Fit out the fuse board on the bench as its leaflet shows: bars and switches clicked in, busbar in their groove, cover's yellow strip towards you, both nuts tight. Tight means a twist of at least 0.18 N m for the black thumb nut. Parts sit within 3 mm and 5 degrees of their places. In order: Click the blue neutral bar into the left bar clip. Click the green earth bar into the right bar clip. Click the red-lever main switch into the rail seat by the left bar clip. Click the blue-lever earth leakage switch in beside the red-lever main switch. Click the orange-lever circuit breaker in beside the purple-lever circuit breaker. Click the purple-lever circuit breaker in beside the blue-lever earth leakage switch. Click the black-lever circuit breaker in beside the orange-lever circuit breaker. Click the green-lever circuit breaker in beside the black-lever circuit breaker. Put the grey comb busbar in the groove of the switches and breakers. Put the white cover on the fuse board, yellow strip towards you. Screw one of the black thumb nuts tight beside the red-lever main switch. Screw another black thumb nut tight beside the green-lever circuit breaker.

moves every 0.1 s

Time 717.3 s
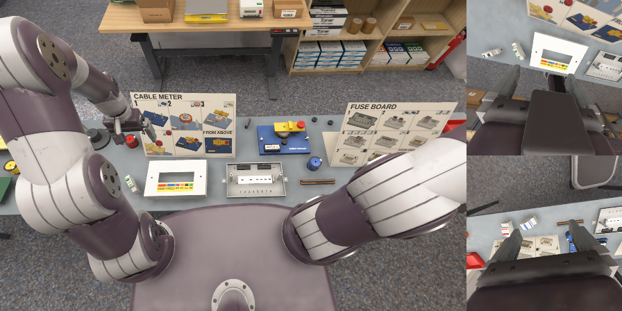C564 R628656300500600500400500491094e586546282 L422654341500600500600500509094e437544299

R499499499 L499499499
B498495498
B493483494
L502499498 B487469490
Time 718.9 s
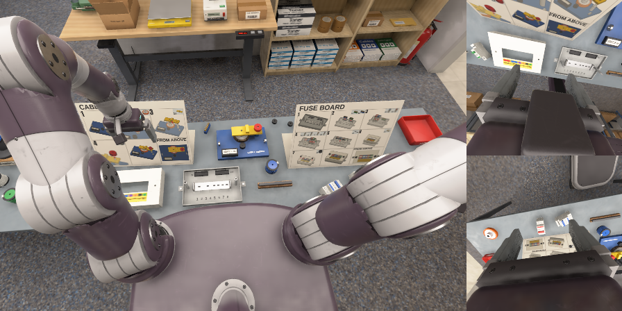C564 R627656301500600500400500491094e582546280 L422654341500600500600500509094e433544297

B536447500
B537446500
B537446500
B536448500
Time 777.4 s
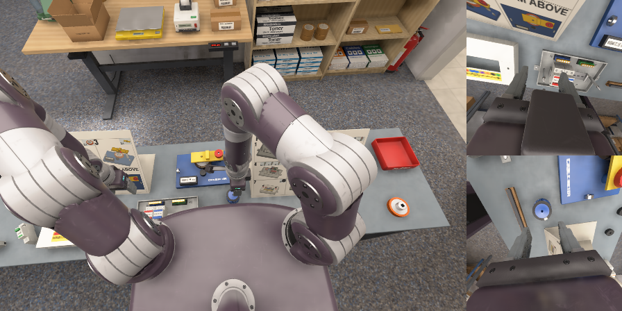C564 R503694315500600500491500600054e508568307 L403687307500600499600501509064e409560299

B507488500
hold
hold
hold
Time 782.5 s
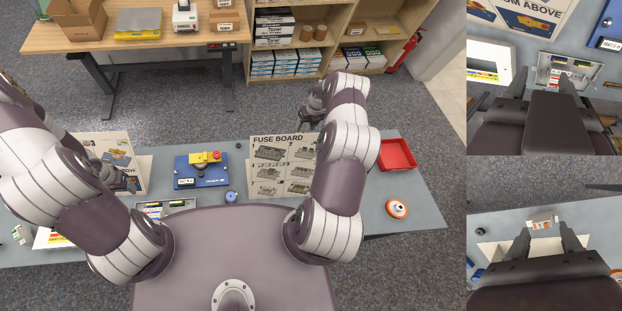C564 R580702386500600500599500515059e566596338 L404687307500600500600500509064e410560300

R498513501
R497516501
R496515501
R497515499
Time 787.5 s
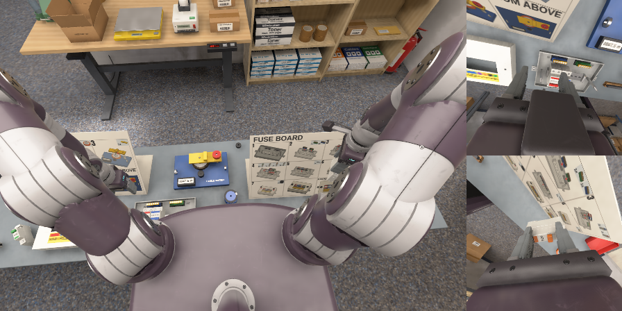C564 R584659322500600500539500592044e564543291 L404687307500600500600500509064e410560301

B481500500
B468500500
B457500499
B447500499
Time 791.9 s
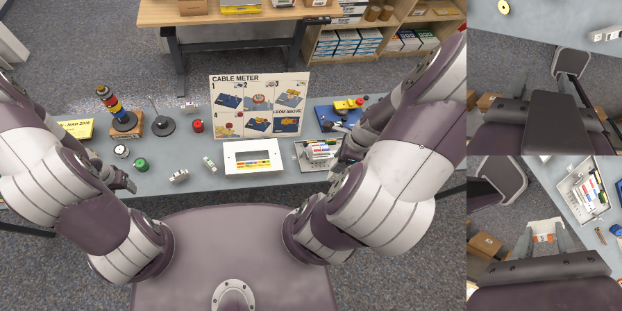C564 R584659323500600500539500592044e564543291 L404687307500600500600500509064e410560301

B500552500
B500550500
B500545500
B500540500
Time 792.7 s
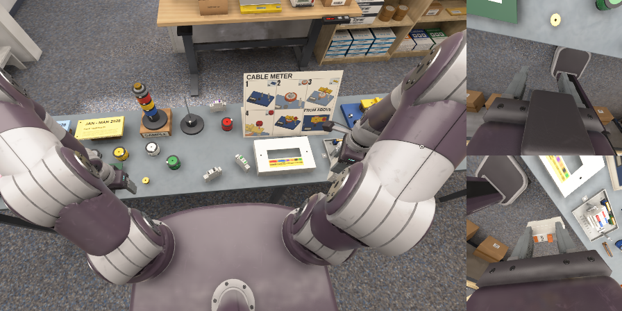C564 R585659323500600500539500592044e566543292 L404687307500600500600500509064e412560301

B500515500
B500509500
hold
B506501500
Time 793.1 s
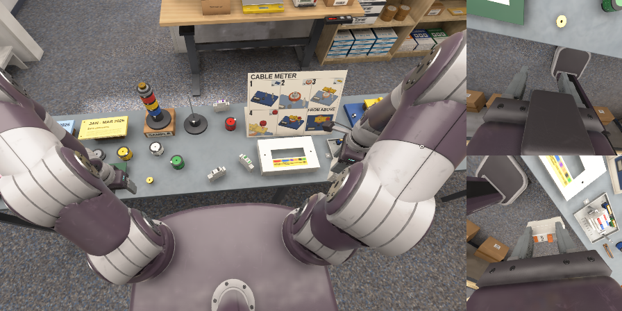C564 R585659323500600500539500592044e565543291 L404687307500600500600500509064e411560301

B517500500
B529500500
B540500500
B549500500
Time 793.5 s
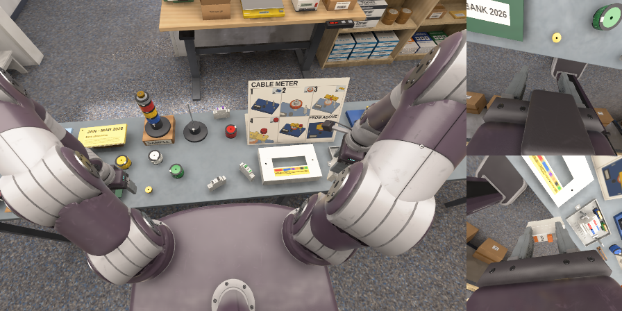C563 R584659324500600500539500592044e564543290 L404686308500600500600500509064e410560300

B556500501
B559500501
B560500500
B558500500
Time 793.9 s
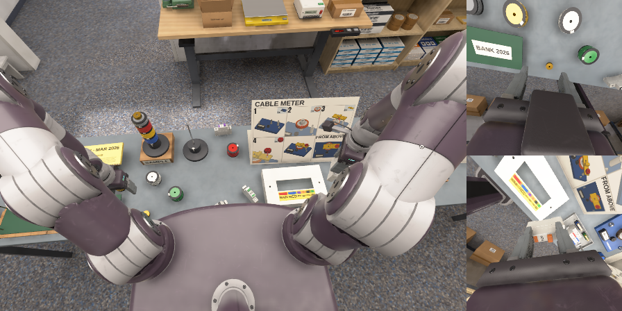C564 R584659323500600500539500592044e564543288 L404687307500600500600500509064e410560297

B553500501
B547500501
B536500500
B525500500
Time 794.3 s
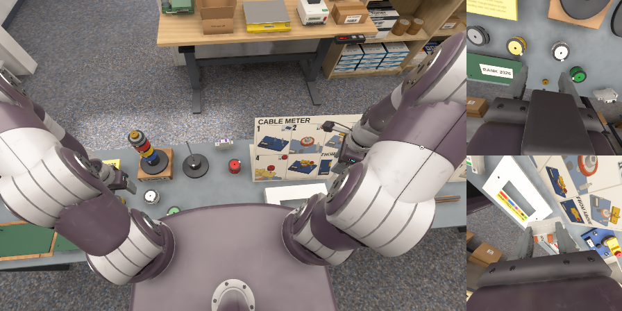C564 R584659322500600500539500592044e564543289 L404687306500600499600500509064e410560299

B512500500
hold
hold
hold
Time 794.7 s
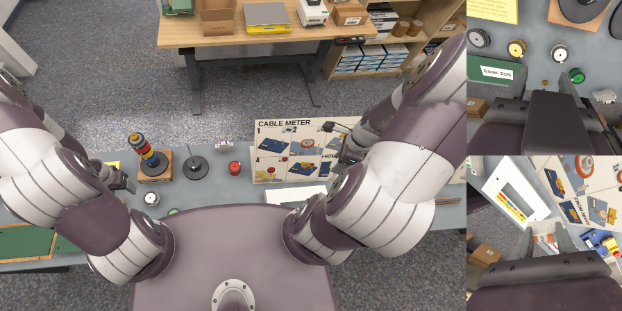C564 R584659322500600500539500592044e563543291 L404686307500600500600500509064e410560301

hold
hold
hold
hold
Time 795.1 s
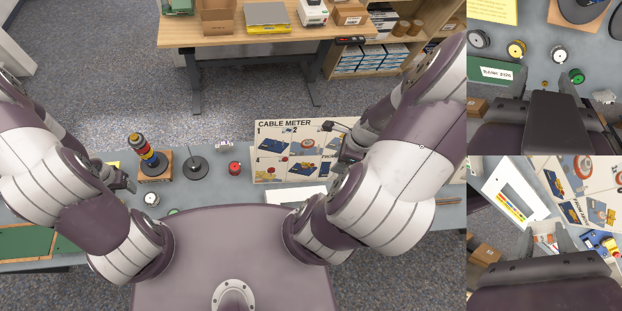C564 R584659323500600500539500592044e564543291 L404687307500600500600500509064e410560300

hold
L504497498499500502500
L511494499497499503500
L523490502496499503500
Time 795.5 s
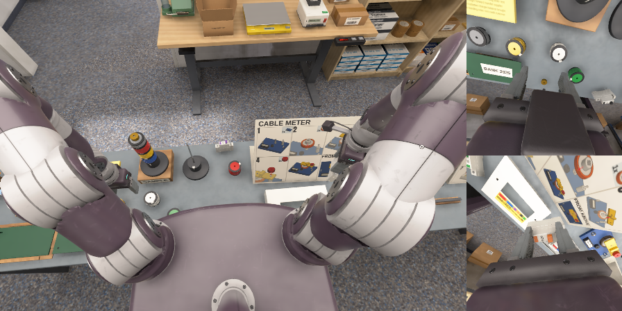C564 R584659323500600500539500592044e564543292 L407685307497600497599503510064e414559302

L535486506496499502500
L546482508497499501500
L553480508498499500503
L555479509499500500500
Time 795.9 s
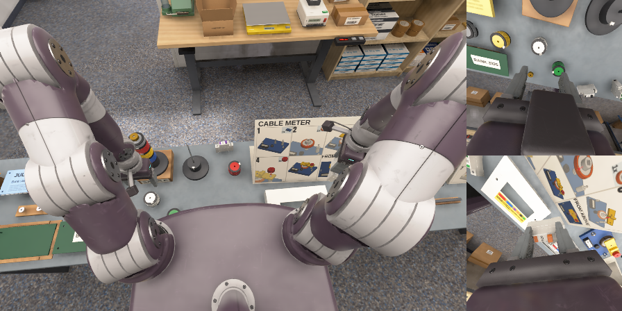C564 R584659323500600500539500592044e563543291 L424678311494600493599506511065e431551307

L555479510499500500500
L556478511500499500496
L557479511501499500495
L556483513502500500500e541491483
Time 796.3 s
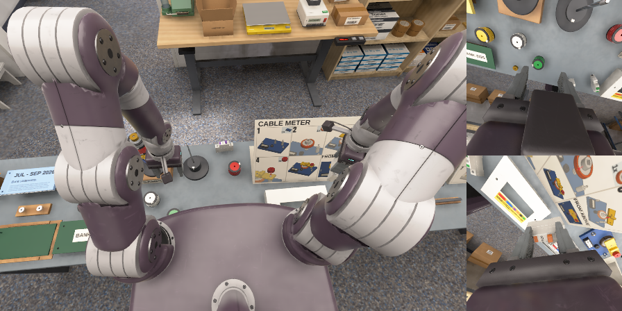C564 R584659323500600500539500592044e563543291 L451667318491599493599510512062e452543304

L553488517e534498489
L549497524501499499500e529506502
L544506531501499498500e525514514
L538514539501499497500e521522522
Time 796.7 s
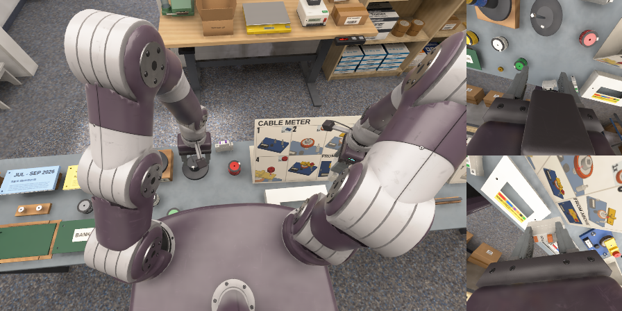C564 R584658323500600500539500592044e563543291 L472666330491599495599510513062e466545304

L534520544501499497503e519528528
L527525545501499497500e515532530
L521528545502500497495e511536529
L515532546503500497500e507540528
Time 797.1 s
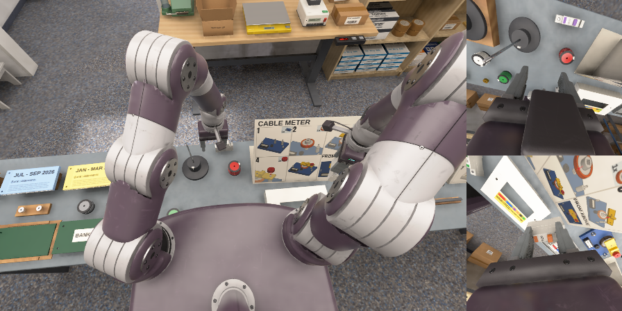C564 R584659323500600500539500592044e563543291 L483678349494600495599507514060e473559316

L511534546503499497500
L508536545503499497500
L507538541503499497500
L505535532503499497500
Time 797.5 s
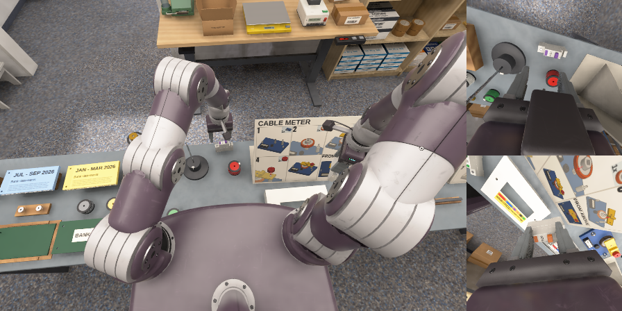C564 R584658322500600500539500592044e563543290 L487693367497600497599503516060e475579327

L503529523503500497500
L501520513503500498503
L500513506
L499506502502500499496
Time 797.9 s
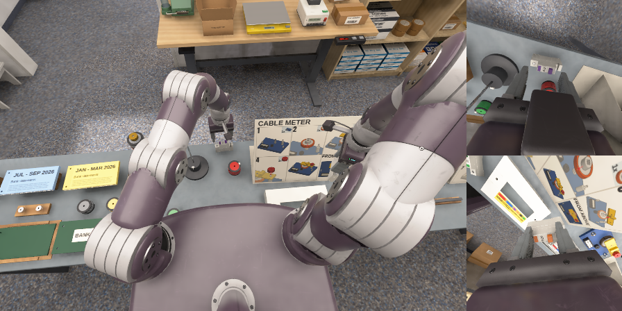C564 R584658322500600500539500592044e563543290 L488701373500600499599501516062e475590331

hold
hold
L499500499500500500500
hold
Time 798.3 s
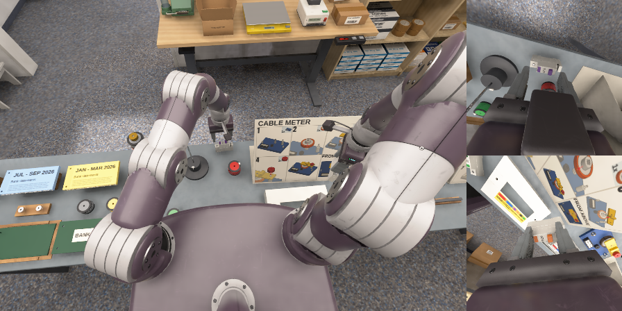C564 R584658322500600500539500592044e563543290 L488702373500600500599500516059e475590331

L499499499
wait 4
L498499499
hold
L498499499
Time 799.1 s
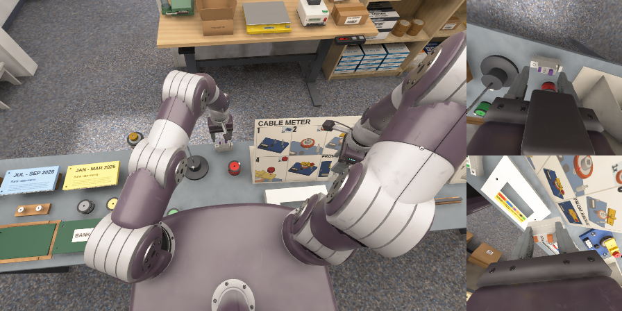C564 R584658322500600500539500592044e563543290 L488702373500600500599500516059e474590331

hold
hold
hold
L502507500
L504515501
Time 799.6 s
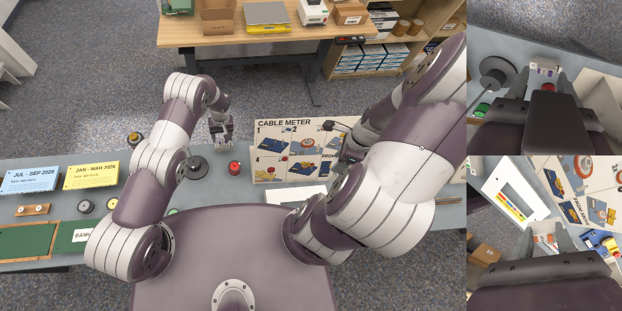C564 R584658322500600500539500592044e563543291 L488704373500600500599500516059e475591331

L504519501500501500500
L502519501501501500500
L500515501
L500510500
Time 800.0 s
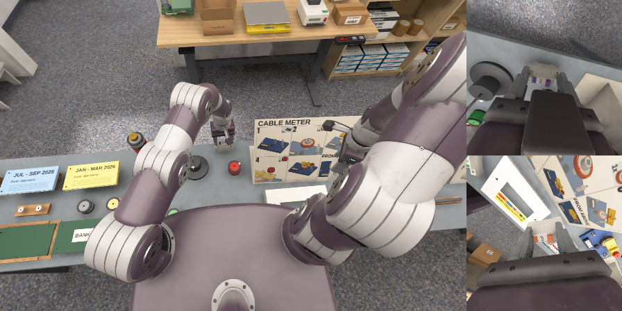C564 R584658322500600500539500592044e563543290 L489712374500600500599500515059e476599332

hold
L499501499
hold
L499499499500500500460
L499499499500500500460
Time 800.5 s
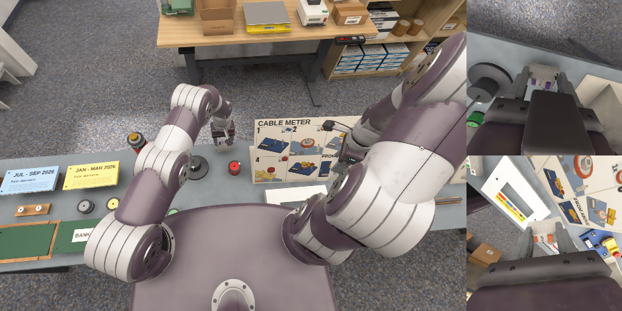C564 R584658322500600500539500592044e563543290 L489713374500600500599500515051e476601332

L499499499500500500460
L499499499500500500490
L499499499500500500490
L499499499500500500490
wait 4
L499493498500501500500
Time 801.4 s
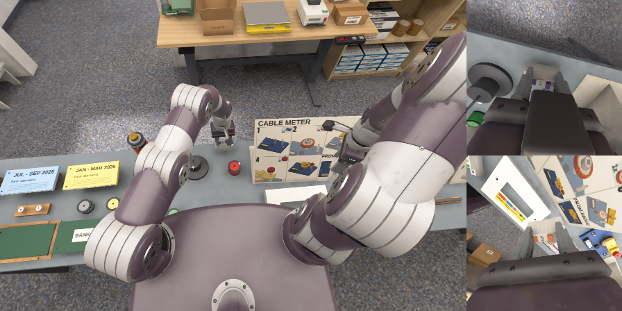C564 R584658322500600500539500592044e563543290 L489713374500600500599500515044e476601332

L498487497500502500500
L497477494500506500500
L494468489500512500500
L491459482500520500500
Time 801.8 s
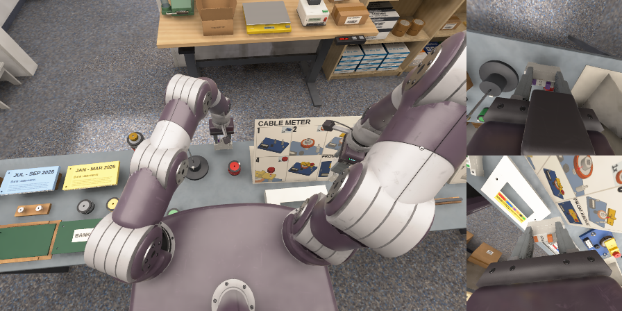C564 R584658322500600500539500592044e563543290 L488704372500600501600500505044e475591331

L489454476499526500500
L488453472499530500500
L488454471499532500500
L489460473499529501500
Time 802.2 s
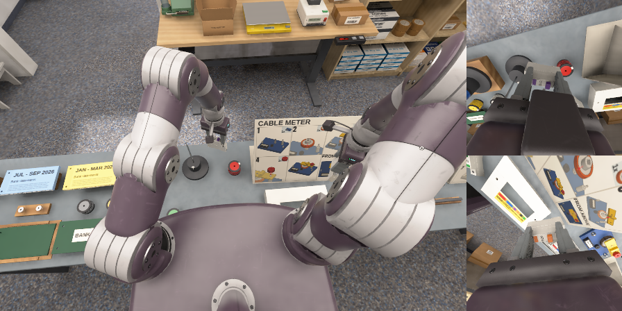C564 R584658322500600500539500592044e563543290 L484687362500600501595500469044e472569323

L490467477499524501500
L493477483499517500500
L495485489499511500500
L497493495
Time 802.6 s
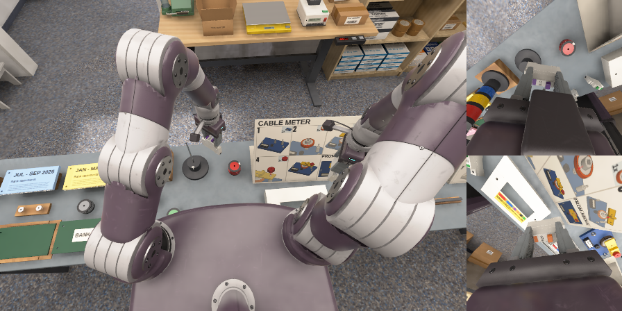C564 R584658323500600500539500592044e563543291 L481674354500600500579500439044e470558317

hold
hold
hold
hold
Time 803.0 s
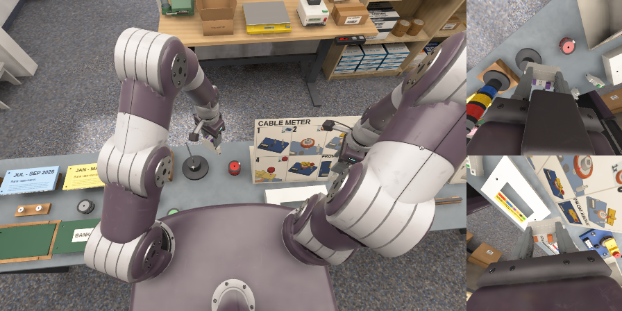C564 R584658322500600500539500592044e563543290 L481674353500600500579500439044e470558316

B492500500
L499498498500501500500 B479500501
B465499503
L500496493501500500500 B454499503
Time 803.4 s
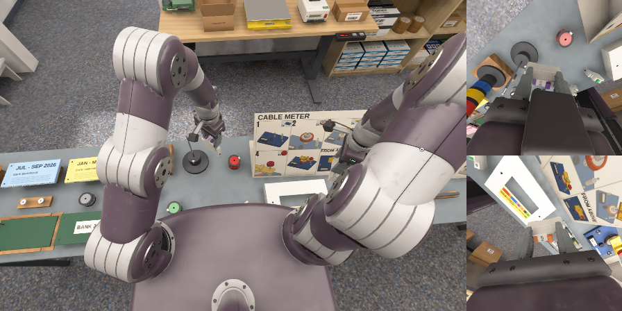C564 R584658321500600500539500592044e563542290 L481674351500600499578500438044e470557316

B446499503
L499499498 B441499504
B441499504
B445499504
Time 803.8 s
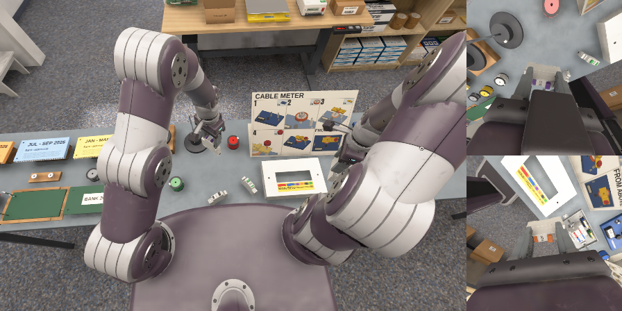C564 R584658323500600500539500592044e562543294 L481673354500600500579500438044e469558320

B453499503
B463500502
B477500502
B491499501
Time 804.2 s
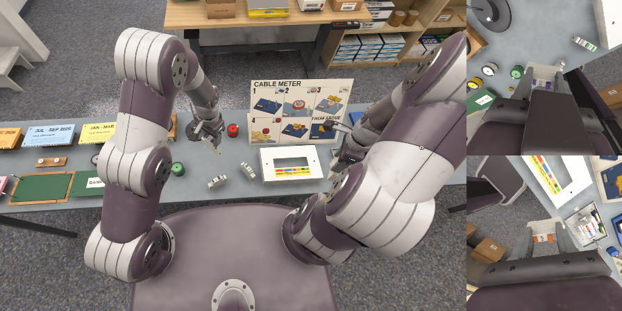C563 R584658324500600501539499592044e563543294 L481673354500600501579501438044e469558319

B499496500
B501491500
B500484500
B500476500
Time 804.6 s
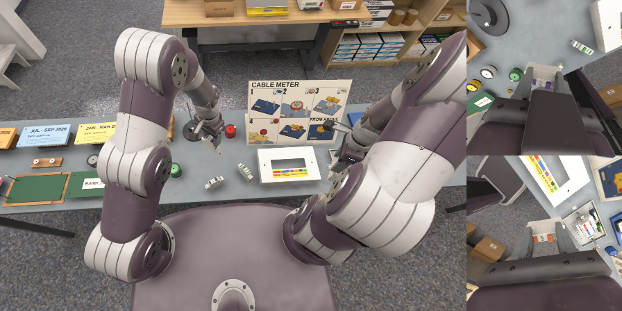C564 R585658322500600500539500592044e563543289 L481674353500600499579499438044e470558315

B500470501
B500464501
B500459500
B500453500
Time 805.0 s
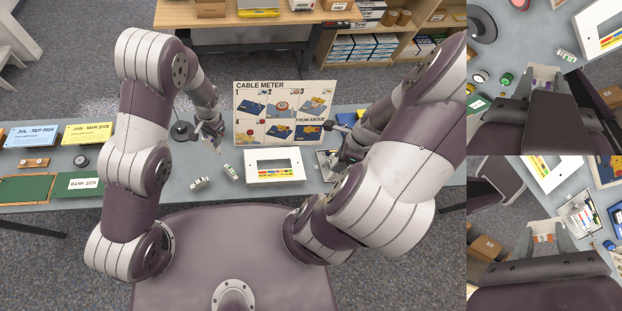C564 R584658323500600500539500592044e563543291 L481673353500600500579500438044e470558317

B500449501
B500445501
B500441501
B500437501
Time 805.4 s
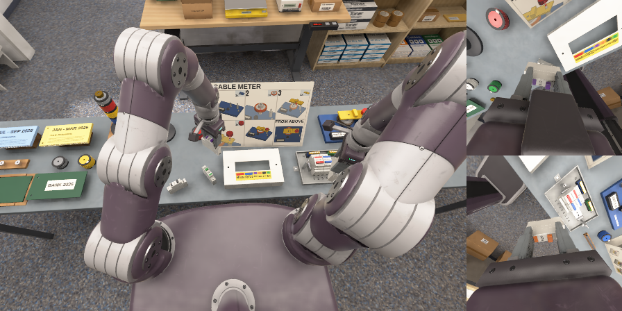C564 R584658322500600500539500592044e563543291 L481673353500600500579500438044e470558316

B500435501
B500433501
B500432501
B500430501
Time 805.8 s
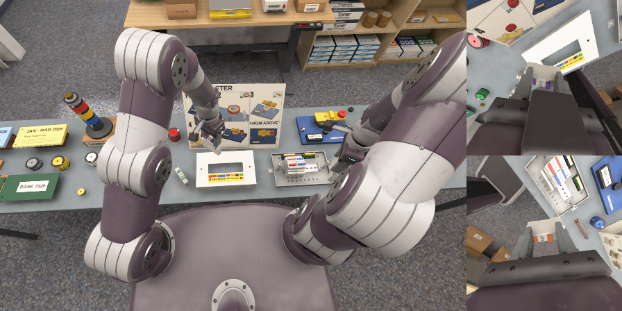C564 R584658322500600500539500592044e563543291 L481673353500600500579500438044e470558316

B500431500
B500431500
B500433501
B500435501
